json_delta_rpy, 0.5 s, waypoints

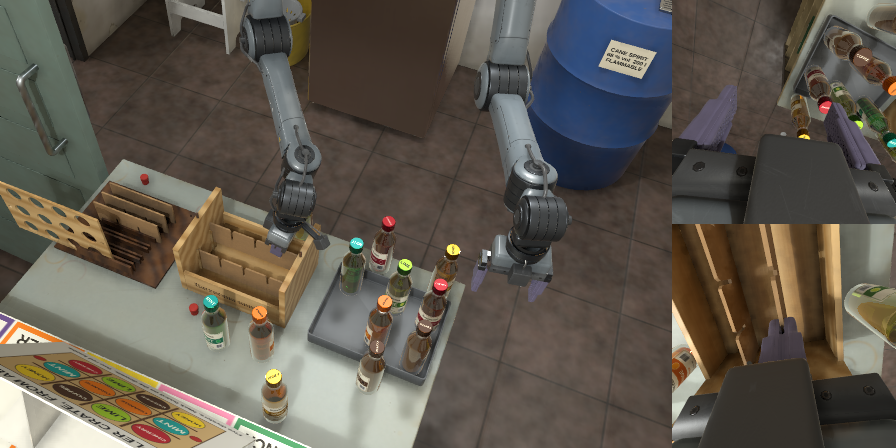R 422 -131 957, -4 -20 -98, -98 21 0, 3. L 552 327 1164, 0 0 -100, 0 -100 0, 94. Base. Camera 1204 70 2134, -60 -6 -80, -18 98 6

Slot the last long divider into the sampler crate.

{"right": {"position": {"x": 0.7, "y": -0.1, "z": -33.7}, "rotation": {"roll": 0.0, "pitch": -0.2, "yaw": 0.3}, "grip": 0.18}, "left": {"position": {"x": 0.1, "y": 0.0, "z": 0.1}, "rotation": {"roll": -0.1, "pitch": 0.0, "yaw": 0.0}}, "base": {"forward": -0.1, "left": -0.6, "turn_left": 0.0}}
